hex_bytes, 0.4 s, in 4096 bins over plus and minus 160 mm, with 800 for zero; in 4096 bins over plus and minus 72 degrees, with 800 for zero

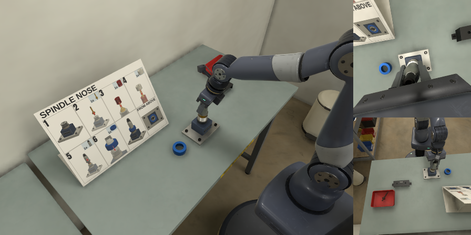R 103 666 674, -24 95 18, 60 0 80, 32. Base. Camera 800, 0 73 68, 100 0 0

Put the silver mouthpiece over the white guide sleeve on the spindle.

7D28098A3800800800D25800800800
